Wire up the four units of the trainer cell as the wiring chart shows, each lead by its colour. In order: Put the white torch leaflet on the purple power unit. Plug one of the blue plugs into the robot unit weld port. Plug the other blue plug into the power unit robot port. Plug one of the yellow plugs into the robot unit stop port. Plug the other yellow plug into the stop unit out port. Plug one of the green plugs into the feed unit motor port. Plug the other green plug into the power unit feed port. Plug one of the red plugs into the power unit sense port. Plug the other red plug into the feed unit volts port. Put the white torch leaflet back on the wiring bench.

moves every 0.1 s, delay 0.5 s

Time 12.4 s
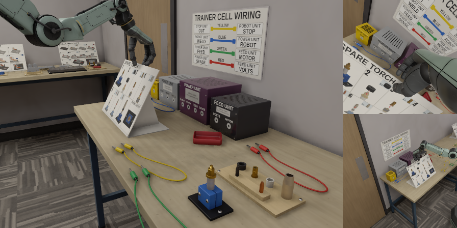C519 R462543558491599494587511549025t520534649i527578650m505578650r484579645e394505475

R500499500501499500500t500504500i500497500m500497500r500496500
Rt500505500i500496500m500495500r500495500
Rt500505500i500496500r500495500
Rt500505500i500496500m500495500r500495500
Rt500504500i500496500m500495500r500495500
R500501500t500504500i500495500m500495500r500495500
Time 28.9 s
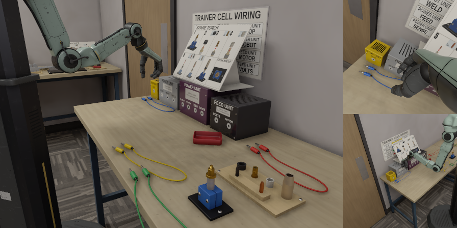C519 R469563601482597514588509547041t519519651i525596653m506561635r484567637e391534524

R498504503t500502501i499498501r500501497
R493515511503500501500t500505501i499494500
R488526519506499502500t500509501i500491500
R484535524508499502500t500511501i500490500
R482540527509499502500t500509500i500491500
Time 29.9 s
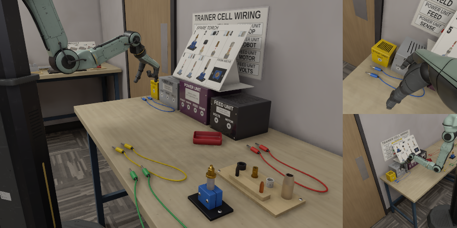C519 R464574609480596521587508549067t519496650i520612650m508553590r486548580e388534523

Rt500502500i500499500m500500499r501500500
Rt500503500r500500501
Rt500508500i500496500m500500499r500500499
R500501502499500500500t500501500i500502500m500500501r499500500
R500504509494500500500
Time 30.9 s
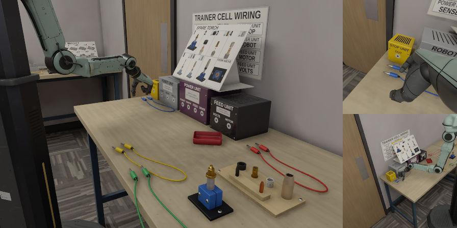C519 R454595624475591534586504551043t519513649i519598649m508553589r486548579e387534525

R498509498
R496506497
R491503495
R487501493
R485500491
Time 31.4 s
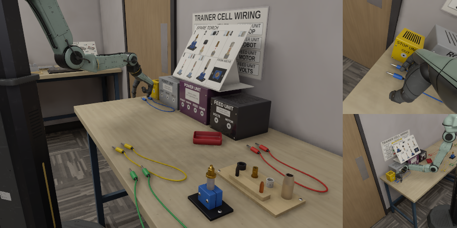C519 R454600631476595519586511550047t520511649i519601649m508553590r486549580e391532533

R487499493
R493500496
hold
hold
hold
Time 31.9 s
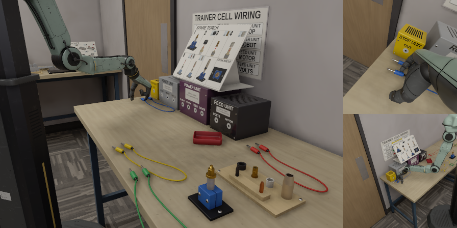C519 R450602628477595519586510550047t520511649i519601649m508553590r486549580e387533529

hold
hold
hold
hold
R501502501t500500499i500499499
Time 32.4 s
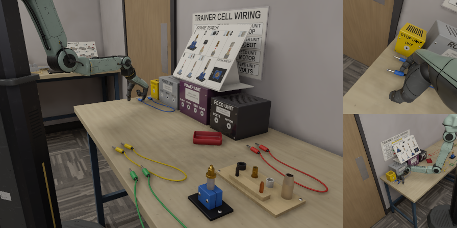C519 R447602626477595519586510550047t520511649i519601649m508553590r486549580e386534528

R502503502500499499500t500503495i500496493
R504504503500498499500t500505492i500495492
R505506503501498499500t500504493i500496492
R506506504501498498500t500503493i501496492
R507506504501497498500t502505490i502496492
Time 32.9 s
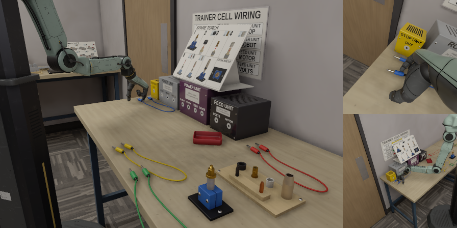C519 R447602626477595519586510550047t520511649i519601649m508553590r486549580e386534528

R507506504501497498500t502505490i502496492
R506507503501498498500t501505492i501496495
R505506503501498498500t501504497i501496498
R505505503501498499500t500504499i500496500
R504504502500498499500i500495500
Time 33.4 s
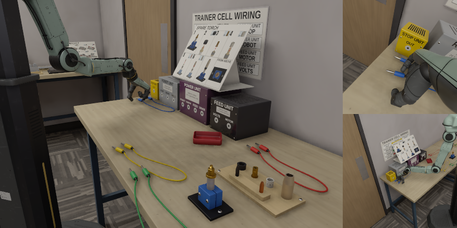C519 R450605628479596519584508553038t520517640i520594638m508553590r486549580e388533530

R503503502500499499500i500495500
R501502501t501502500i501495500
R500502500t501505500i501495500
R499502500i500495500
R499503500t500504499i501495500
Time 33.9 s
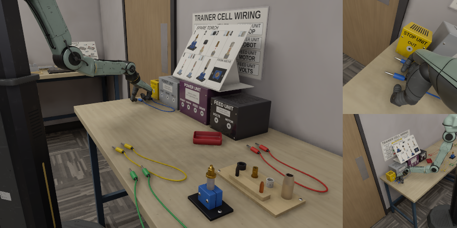C519 R453609630480596520582505558025t522525629i522586631m508553590r486549580e391532533

Rt500503499i501495500
Rt499503500i500496501
Rt500503500i500496500
Rt500504500i500496500
Rt500504500i501496501
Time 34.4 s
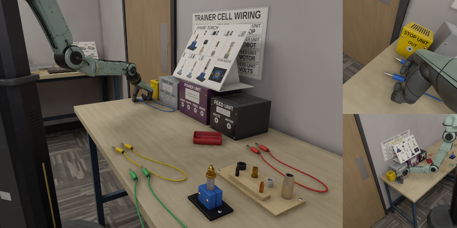C519 R454609631481596520581504558017t523530629i523579630m508553590r486549580e391532533

Rt500504500i501496501
Rt499504500i500496501
R499501499t500499500i499500500
R499494499t501505497i501495497m500500498r500500498
R501488498500502500500t501511494i502489493m500499496r500500496
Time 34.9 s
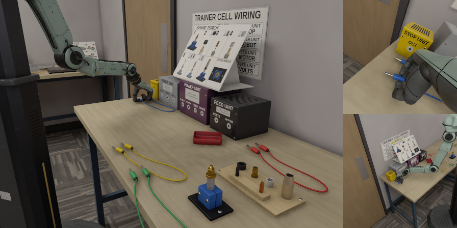C519 R454610631481596520581504558007t522536628i524572630m508553590r486549580e391532533

R504487495502506500500t501513494i502488493
R505492491502509501500t501508497i502493496m500500496r500500496
R506495490501510501500t501505498i501495498m500500496r500500497
R505496492501508501500m500500496r500500497
R503498496501505500500m500500496r500501497
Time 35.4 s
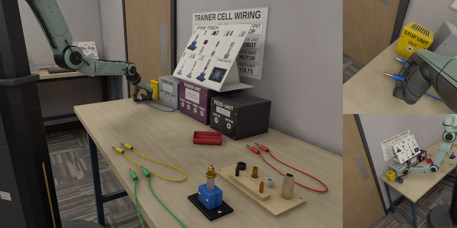C519 R454609630481596520581504558004t522538628i524569630m508553589r486549580e391532533

Rm500500496r500501497
Rt501508498i501493498m500500496r500501497
hold
R500499499i501493497m500501497r500501497
R503497495500505501500
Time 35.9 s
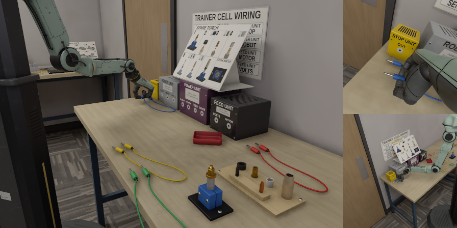C519 R457604626483595525589504545002t522539628i525568630m508552582r486549573e388533528

R506495489501511502500
R509494485502514502500
R511494482501517502500t501510496i502491496m500501500r500501500
R513495481500518502500t501511495i502490495
R513497482500518503500t502513494i502488494
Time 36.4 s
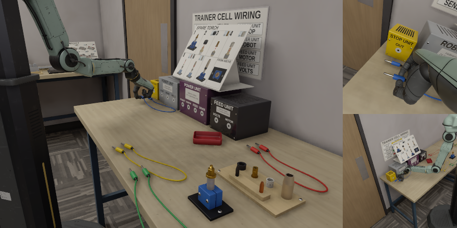C519 R457604626484595526590504543002t522539629i525568631m508553577r486550568e387534528

R514499482499518503500t502515493i502487493
R514499482499518503500t502516492i503486492
R515499482499518503500t502517491i503485491
R515499481498518503500
R515499481498518503500t503516492
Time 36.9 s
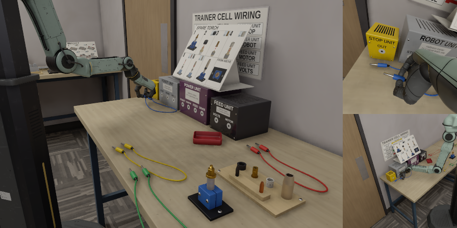C519 R462601618488594532598506518003t522539629i525567631m508554576r486551568e385534525

R514500482497517502500
R512500482497518502500
R511500481497518501500
R510500482497518501500
R510499482497518501500
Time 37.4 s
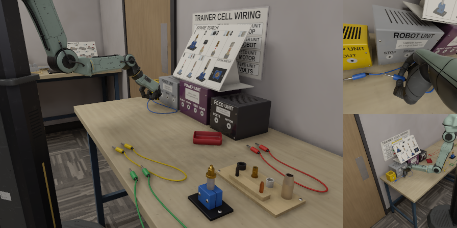C519 R472600607494594534597513479002t521540628i526567630m508554576r486552568e388534526

R510499483497518500500
R509500484496518499500
R508499485496518499500
R508499486496517499500
R509499487496517499500
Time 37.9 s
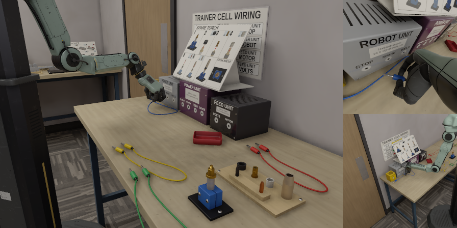C519 R478600597502595531585515450002t522540628i526567630m508554576r486552568e391533529

R510498488496517498500t504515493i501487492
R509498491496516498500i501486492
R508498493496513499500t503514493i501488493
Rt503513494m500500499r500500499
R501500499499502500500t502512495i500490494
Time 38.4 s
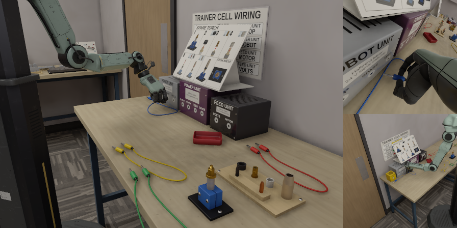C519 R484600588513597523563510423002t522540628i526567630m508554576r486552568e396530534

Rt501507497i501494497
hold
hold
R502500501501500498500
R504500501502500496500
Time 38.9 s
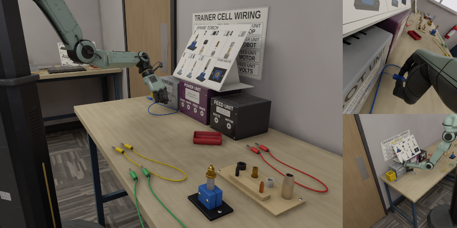C519 R489599583520597513542503409002t523539629i525567630m508554575r486552567e402526541

R504500502
R504500502
R506500503
R505500503
R503499502
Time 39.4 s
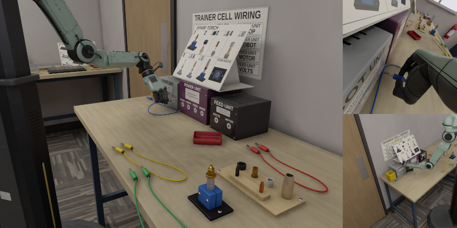C519 R489599583521597513542503409003t523539629i525568630m508554575r486552567e402526541

hold
hold
R502500501
R505501502
R506501503
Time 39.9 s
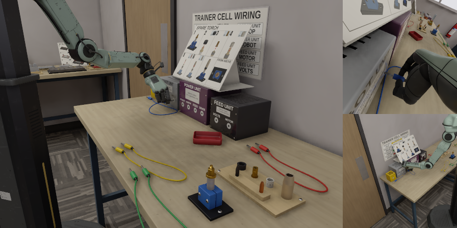C519 R492599585523596514542503409003t523539629i525568630m508554575r486552567e404525542

R506500504
R507499505t502509496i501493496m500500501
R508498505t503510495i502491495r500500501
R509499506t503512495i502489495
R508500505t502513494i502488494
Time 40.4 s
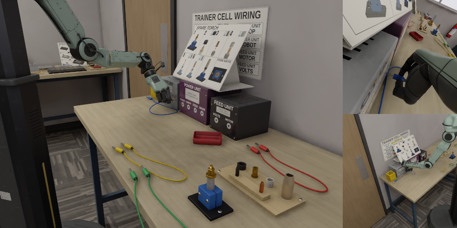C519 R493599585523596514542503409003t523539629i525568630m508554575r486552567e405524543

R509499505t503515493i503486492
R511499506t504516492i503485491
R512499507
R513500507t504516493
R511499506
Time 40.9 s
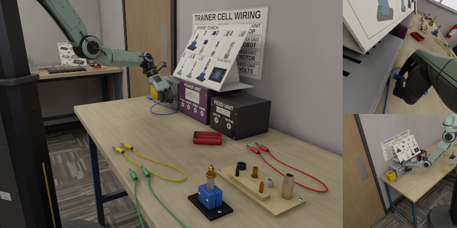C519 R495599587523596514542503409002t522539628i525568630m508554576r486552567e408522546

R508498505
R508499504
hold
hold
R502500501
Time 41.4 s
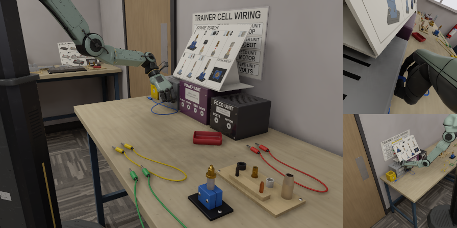C519 R498599588523596514541503409002t521540627i527567629m508554576r486552568e411520548

R497500498500500500500
R497500498
hold
hold
R499500499t501508496i500492496
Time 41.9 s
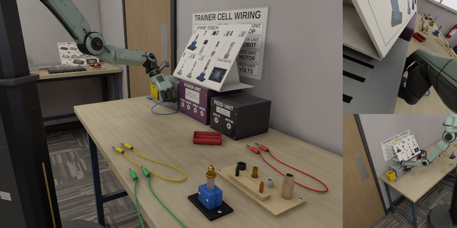C519 R499599589524596514541503409001t520540627i527567630m508554576r486552568e411520548

R500500500501500500500t499500500i500499500
Rt500499500i500501500
R499500499
Rt500500499i500501499
R498501499t500499499
